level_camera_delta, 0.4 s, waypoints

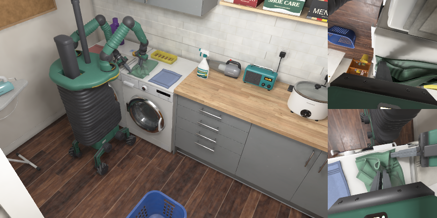R -214 1265 2077, -22 97 14, -84 -26 49, 6. L -308 1333 2082, 64 66 -41, 54 -1 84, 0. Base. Camera 2205, 1 66 75, 100 -1 0

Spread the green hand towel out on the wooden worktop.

R552470515507470496499 L497498502501500503500 B500500500
